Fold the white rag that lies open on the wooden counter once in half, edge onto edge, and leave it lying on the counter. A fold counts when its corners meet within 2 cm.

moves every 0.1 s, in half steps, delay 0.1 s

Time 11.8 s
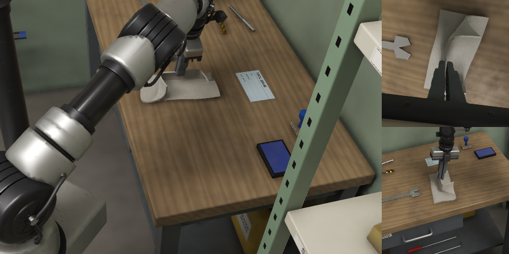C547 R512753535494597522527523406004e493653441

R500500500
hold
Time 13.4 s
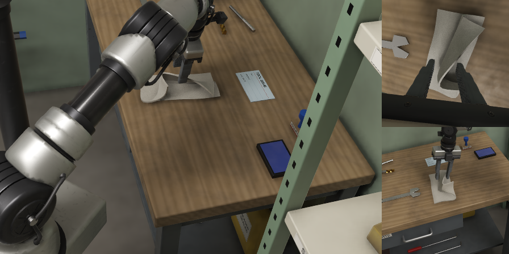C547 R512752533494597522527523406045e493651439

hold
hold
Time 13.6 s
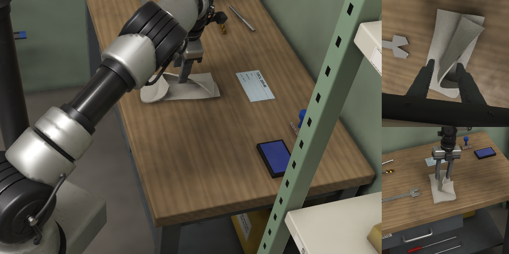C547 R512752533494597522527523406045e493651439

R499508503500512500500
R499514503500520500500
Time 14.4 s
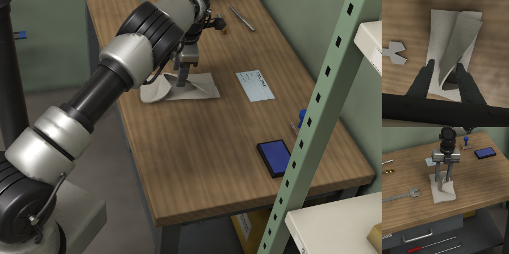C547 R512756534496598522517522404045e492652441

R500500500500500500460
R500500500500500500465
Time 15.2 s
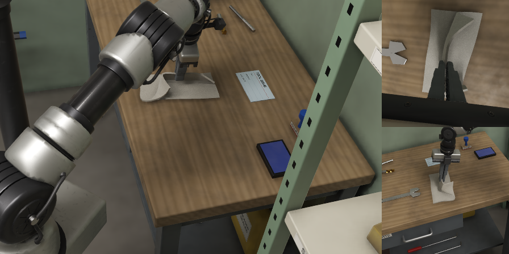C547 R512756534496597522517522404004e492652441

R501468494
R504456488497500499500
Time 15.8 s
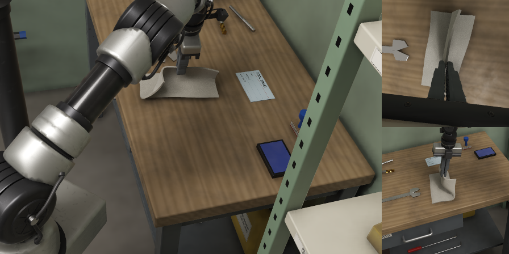C547 R512747531496598519517520403004e491646438

R514474418487500499500
R516486407487500499500
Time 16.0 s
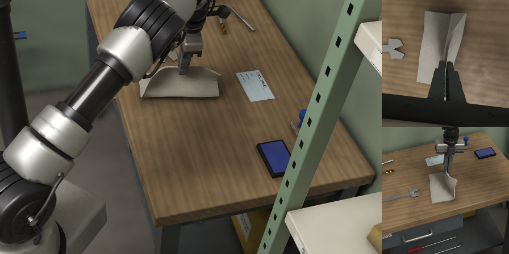C547 R513743526497599516517516403004e492643435

R518496398489500498500
R519500395490500499500
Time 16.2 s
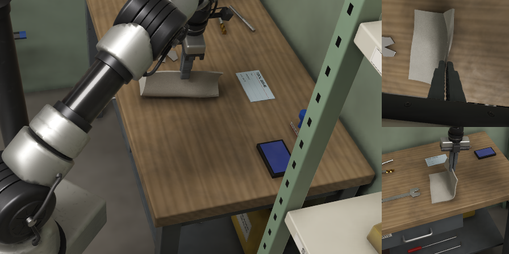C547 R515742516498599512518512402004e492635429

R518502398493500500500
R518502405493500500500
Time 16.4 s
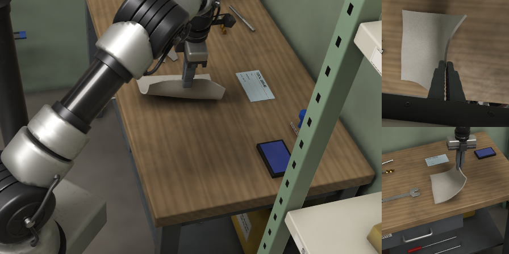C547 R516742509498599510518510402004e493633426

R514502422
R510502441
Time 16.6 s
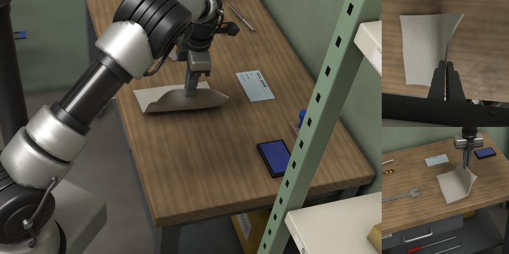C547 R518742499498600508518508402004e493628420

R506500465
hold
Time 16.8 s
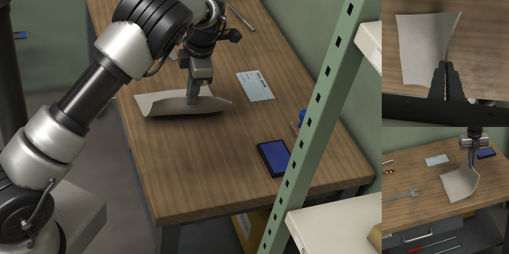C547 R519742495498600508518508402004e493627418

R500500493
hold
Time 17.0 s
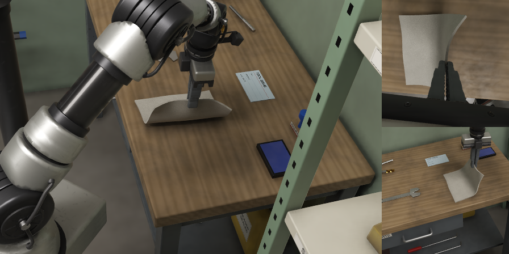C547 R519742493498600507518508402004e493626417

hold
hold
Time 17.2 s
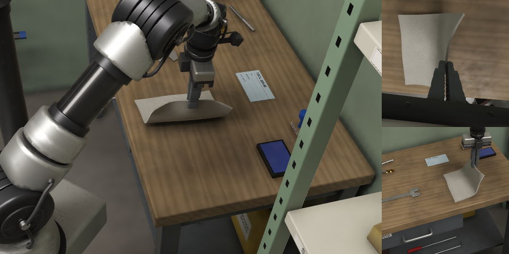C547 R519742492498600507518507402004e493626417

hold
hold
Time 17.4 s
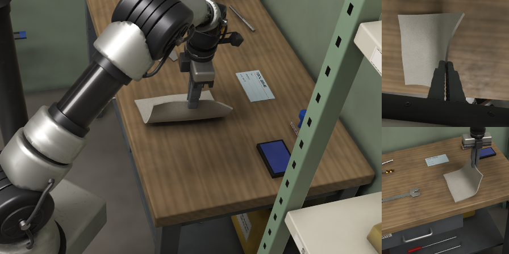C547 R519742492498600507518507402004e493626417

hold
hold
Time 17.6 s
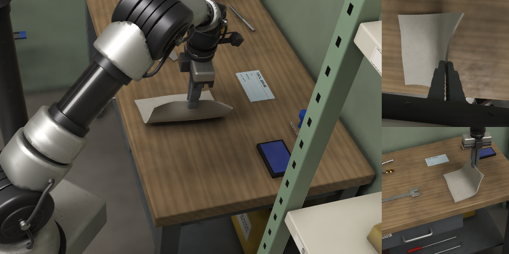C547 R519742492498600507518507402004e493626417

hold
hold
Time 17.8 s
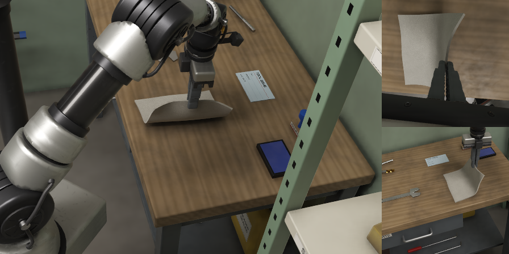C547 R519742493498600507518507402004e493626417

hold
hold
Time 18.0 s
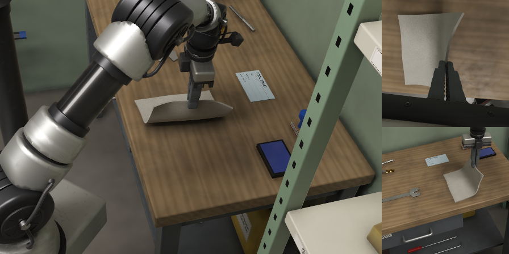C547 R519742493498600507518507402004e493626417

R486494526491488496500
R473488551482478495500
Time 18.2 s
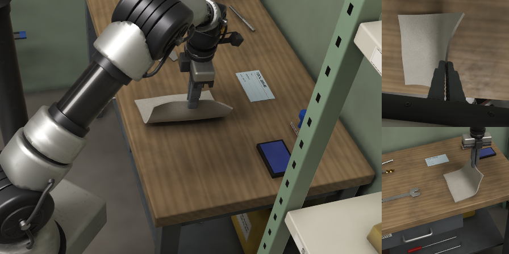C547 R519742493498600507518507402004e493626417

R466492574477478493500
R471502578473488491500
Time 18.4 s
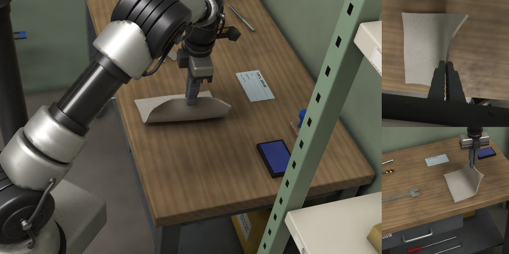C547 R517741498500600501525501403004e491630425

R475516573473496491500
R479528568473498491500
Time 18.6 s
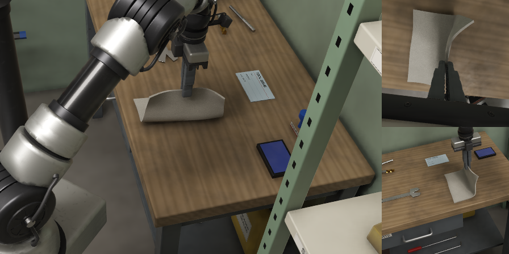C547 R514741504502600493528493404004e488638434

R483538558476500492500
R486542549479500492500
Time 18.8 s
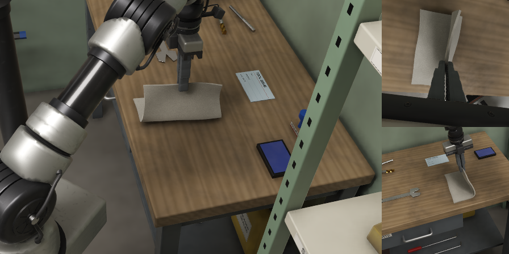C547 R513743509503599487528487405004e487642439

R486544542482500495500
R490542533487500494500
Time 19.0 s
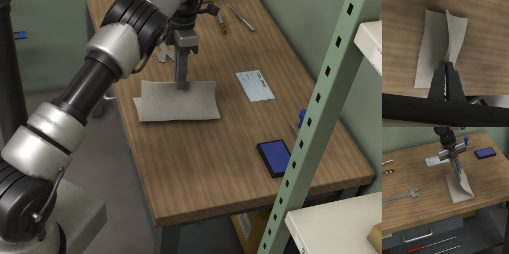C547 R512746513505598480528479406004e484652447

R492534521491500496500
R494522513
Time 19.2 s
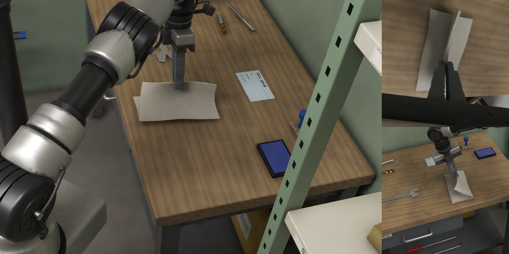C547 R511750517507597476527475407004e481662452

R499512506
R499506503499500498500
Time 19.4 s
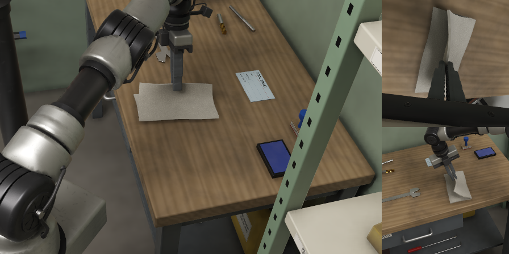C547 R510753518507596474527473408004e479668455

hold
hold
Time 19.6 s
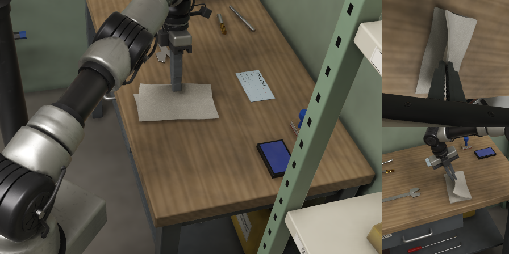C547 R510753518508596473527472408004e479668455

hold
hold
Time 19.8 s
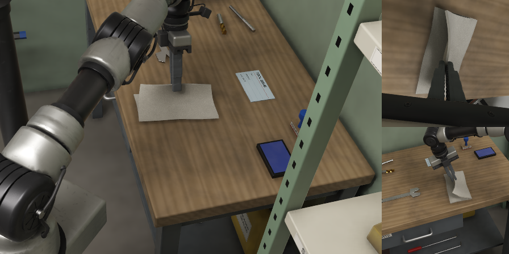C547 R510753518508596473527472408004e478668455

hold
R499510506
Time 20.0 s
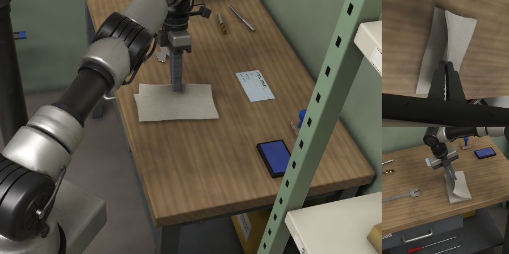C547 R510753518508596473527472408004e478668455

R499520510500500500540
R499522510500500500540
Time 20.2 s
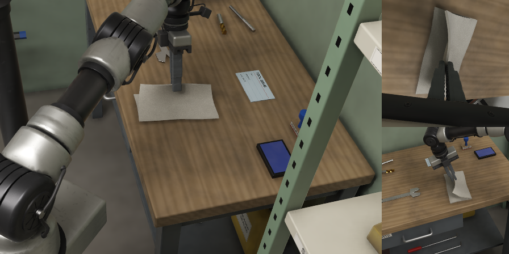C547 R510754519508596473527472408004e478671456

R499512506500500500540
R499504503500500500529
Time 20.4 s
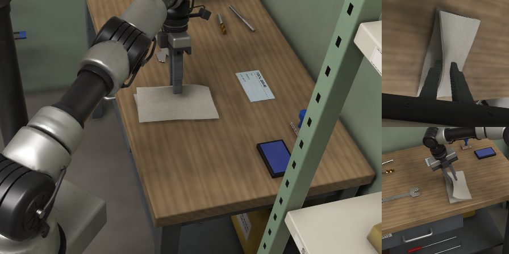C547 R510756519508596473527472408031e478672456

hold
hold
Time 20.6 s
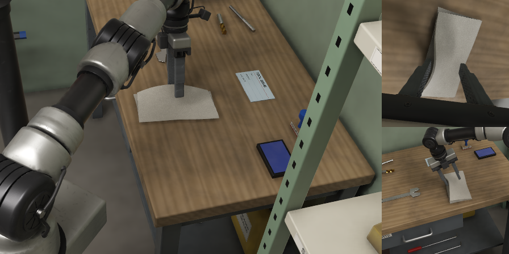C547 R510756520508596473527472408060e477674456

R500498500500500500506
R501488497
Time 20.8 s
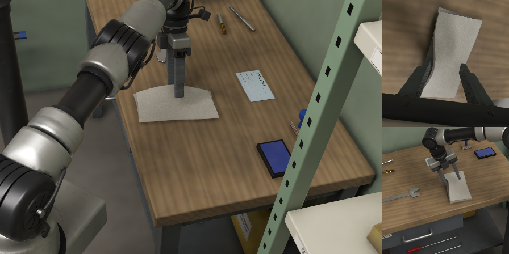C547 R510756520508596473527472408066e477674456

R501474494502500499519
R505452485506500501500
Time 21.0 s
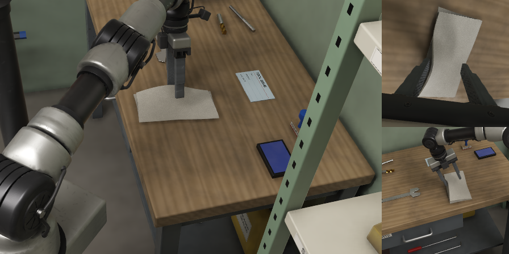C547 R510756520508596473527472408066e477673456

R503434472511500502525
R497420454519500504500
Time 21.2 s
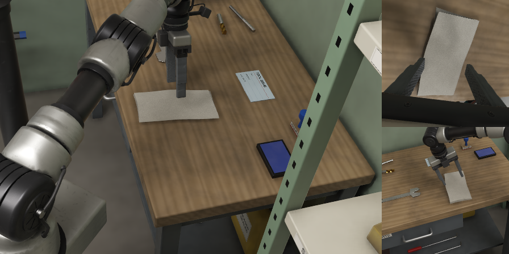C547 R510753519508596474527473408085e478668455

R486416445524500504523e532328399
R476422440525500505500
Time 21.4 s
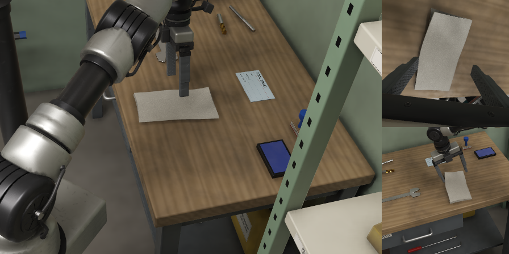C547 R510744515507598481527480406120e483646444

R471434443522500505500
R475454457517500504500
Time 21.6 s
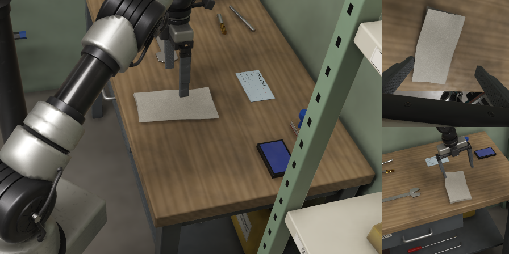C547 R508737510506599489528488405128e484634435

R482472471511500502500
R492488484
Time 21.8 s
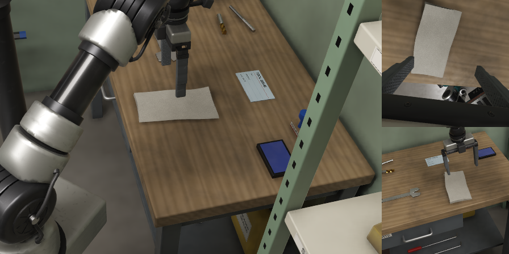C547 R506733506505600494528493404128e483628430

hold
R499498498
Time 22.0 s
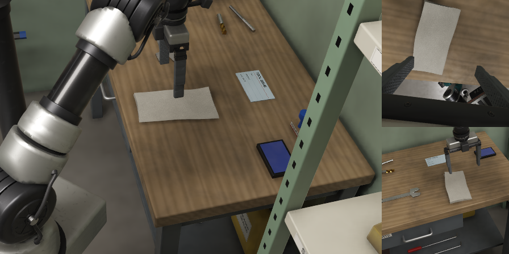C547 R505733505505600495528494404128e483627429

hold
hold
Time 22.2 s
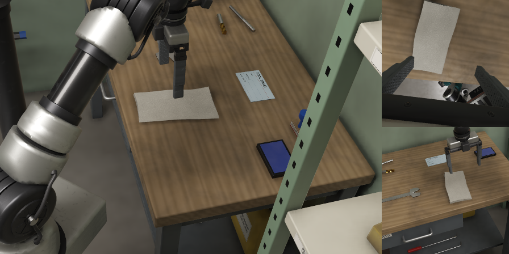C547 R505732504505600495528494404128e483627429

R509516511503514505460
R520532520505526508460
R532556532508526509460
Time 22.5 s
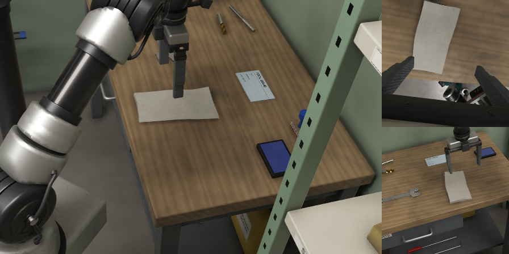C547 R506733505503600496524496403114e485629430

R538570540509514506460
R542578544511506502460
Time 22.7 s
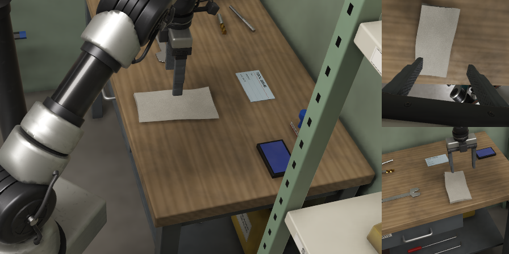C547 R508737507501600498517497402085e486631431

R546580546511502502460
R546578546512500500460
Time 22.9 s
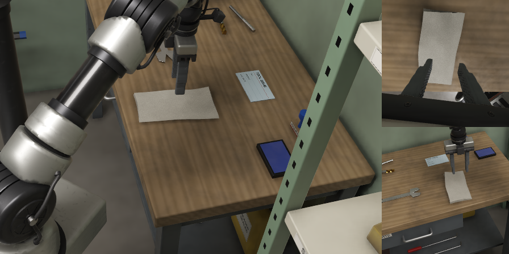C547 R512745512499600501515501401035e490640435

R545572545510500501475
R544564543507500500500
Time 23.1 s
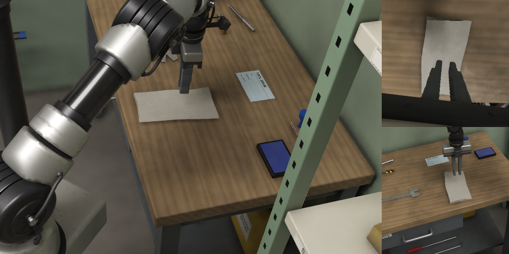C547 R516752516499600504515504401000e493647437

R546556542
R546546539
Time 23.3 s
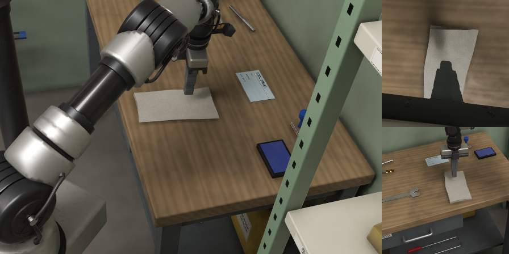C547 R519756519498600505515506401000e493650439

R547536536
R544524531
